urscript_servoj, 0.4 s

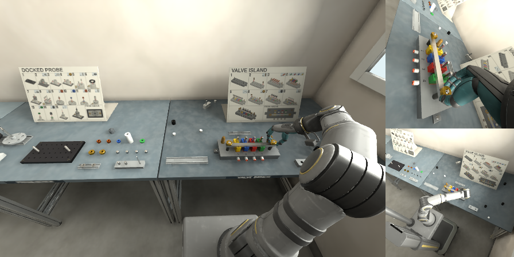R joints 59 16 16 93 34 73 -98, 413 -211 83, 0 0 -100, 73 69 0, 18, tips 12 22 104, 18 53 105, 3 53 105. Torso joints 425. Base. Camera 21 155 551, 72 -2 -69, -3 -100 0
servoj([1.0267, 0.2837, 0.2732, 1.6219, 0.5965, 1.2688, -1.7085])
rq_move(198)
set_thumb([0.012, 0.022, 0.104])
set_index([0.018, 0.053, 0.105])
set_middle([0.003, 0.053, 0.105])
set_torso([0.425])
set_base([0.000, 0.000, 0.0000])

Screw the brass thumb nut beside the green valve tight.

servoj([0.9515, -0.0686, 0.2730, 2.0347, 0.4701, 0.6202, -0.7277])
rq_move(244)
set_thumb([0.014, 0.034, 0.101])
set_index([0.018, 0.047, 0.103])
set_middle([0.003, 0.050, 0.104])
